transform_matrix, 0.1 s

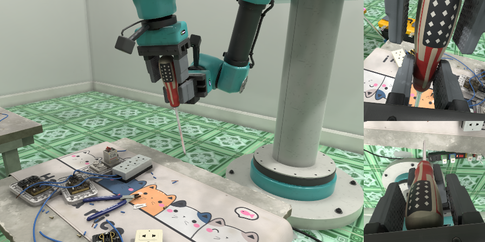R 676 12 556, -24 -1 -97, 35 -93 -8, 52. L 654 8 511, 92 36 -14, 35 -93 -9, 27. Camera 1073 484 660, -64 -70 -32, -74 67 1
right matrix: 0.905 0.350 -0.242 0.676 0.358 -0.934 -0.013 0.012 -0.231 -0.075 -0.970 0.556; gripper: 0.052
left matrix: 0.158 0.348 0.924 0.654 -0.031 -0.934 0.357 0.008 0.987 -0.085 -0.137 0.511; gripper: 0.027

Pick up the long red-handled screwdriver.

right matrix: 0.906 0.350 -0.239 0.674 0.357 -0.934 -0.012 0.012 -0.228 -0.075 -0.971 0.550
left matrix: 0.157 0.348 0.924 0.654 -0.032 -0.934 0.357 0.008 0.987 -0.085 -0.136 0.511; gripper: 0.000
